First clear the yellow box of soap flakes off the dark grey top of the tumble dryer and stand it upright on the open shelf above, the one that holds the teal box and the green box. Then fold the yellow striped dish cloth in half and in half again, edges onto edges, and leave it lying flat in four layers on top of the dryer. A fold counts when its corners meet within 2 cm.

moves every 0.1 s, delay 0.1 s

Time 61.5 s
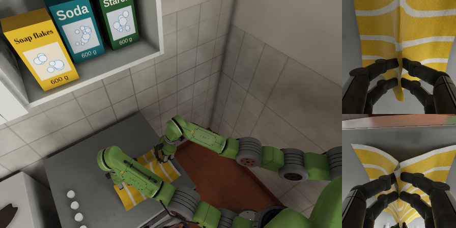C551 R482728370468595495554513417000t518494644i518510644m482507644r482492645e575687352 L438729341495600508554509416000t519508643i518493642m482493643r482507643e508691304

R492468515509500505500i500484493r500519491 L491467515506500504500
R491468516509500505500t500511495 L490468517507500504500
R491469517508500506500 L490469517507500505500
R493475514506500505500 L493475515505500504500
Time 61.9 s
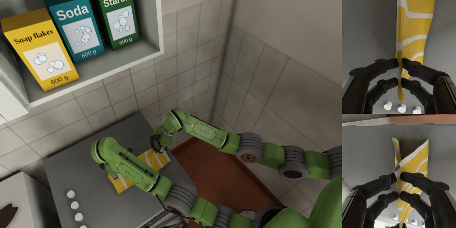C551 R478714377461592506552527419000t518494644i518509644m482507644r482492645e574678352 L433715349489598517553520418000t519508643i518493642m482492643r482507643e506682306

R496482510505500503500m500481491 L495481511504500503500
R499489505503500502500i500483492 L498490506
Rr500520490
R502499500t500512494 L502499499
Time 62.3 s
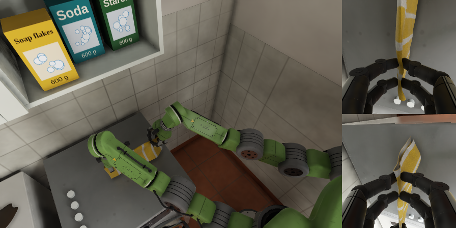C551 R475707381458590511551534421000t518494645i518509644m482507645r482491645e573673353 L431709353486597521552525419000t519508643i518493642m482492643r482507643e504677308

hold
hold
hold
hold
